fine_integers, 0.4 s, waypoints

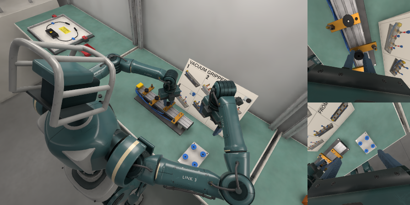R 386 -350 276, 0 0 -100, -55 -83 0, 110. L 466 -98 119, 0 -1 -100, 80 -60 0, 26. Base. Camera -68 -392 923, 48 36 -80, 60 -80 0
38630,-35010,27629,-30078,9067,-60,11000,46603,-9772,11889,28057,14001,-96,2603,0,0,0

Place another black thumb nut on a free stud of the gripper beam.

38634,-35014,27627,-30078,9066,-60,11000,46655,-9830,10843,28061,13998,-93,0,1,-1,-2
